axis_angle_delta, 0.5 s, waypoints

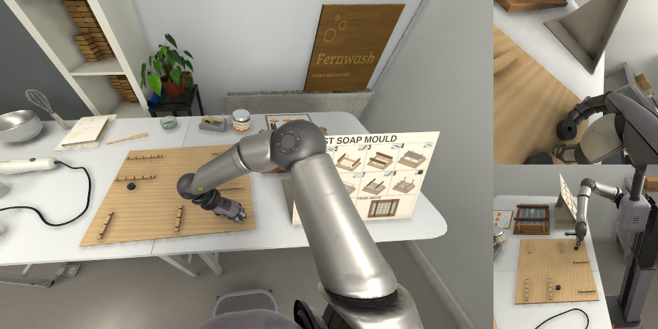R 374 18 23, 0 0 -100, -25 -97 0, 39, tips 13 14 104, 20 65 105, 5 65 105, -8 34 55. Base. Head -6 49. Camera 129 -8 563, 66 -6 -75, -10 -100 0

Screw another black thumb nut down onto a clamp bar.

position: 0.0 0.0 0.0; gripper: 2.5; thumb: 0.0 0.7 0.0; index: 0.0 -0.9 0.0; middle: 0.0 -0.9 0.0; ring: 0.0 0.0 -0.1
base: 0.0 0.0 0.0
